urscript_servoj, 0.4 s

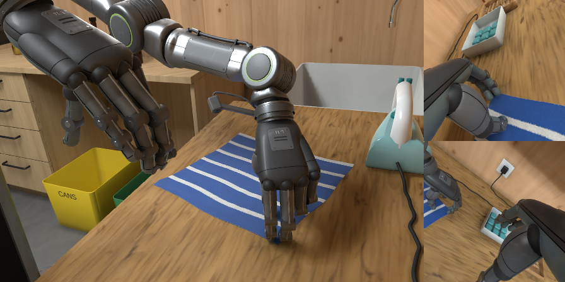R joints 42 8 113 5 -116 13, 678 -203 226, 0 0 -100, 100 0 0, 114, tips 18 -13 147, 25 124 148, 5 125 149, -15 125 145, -33 123 122. L joints 65 -2 23 38 -59 -55, 819 -27 18, 0 0 -100, -47 88 0, 40, tips 18 -26 148, 28 -84 149, 8 -84 149, -12 -48 79, -26 -46 71. Torso joints 851. Camera 961 -512 410, -40 81 -43, 91 41 -7
servoj([0.7271, 0.1418, 1.9673, 0.0880, -2.0211, 0.2319]) # right
rq_move(0) # right
set_thumb([0.018, -0.013, 0.147]) # right
set_index([0.025, 0.124, 0.148]) # right
set_middle([0.005, 0.125, 0.149]) # right
set_ring([-0.015, 0.125, 0.145]) # right
set_little([-0.033, 0.123, 0.122]) # right
servoj([1.1339, -0.0376, 0.3963, 0.6625, -1.0336, -0.9565]) # left
rq_move(165) # left
set_thumb([0.018, -0.026, 0.148]) # left
set_index([0.028, -0.084, 0.149]) # left
set_middle([0.008, -0.084, 0.149]) # left
set_ring([-0.012, -0.048, 0.079]) # left
set_little([-0.026, -0.046, 0.071]) # left
set_torso([0.851])

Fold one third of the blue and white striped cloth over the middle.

servoj([0.7286, 0.1429, 1.9641, 0.0896, -2.0200, 0.2328]) # right
servoj([1.1327, -0.0373, 0.3849, 0.6689, -1.0229, -0.9661]) # left
rq_move(177) # left
set_thumb([0.018, -0.030, 0.147]) # left
set_index([0.028, -0.081, 0.149]) # left
set_middle([0.008, -0.081, 0.149]) # left
set_little([-0.025, -0.047, 0.071]) # left
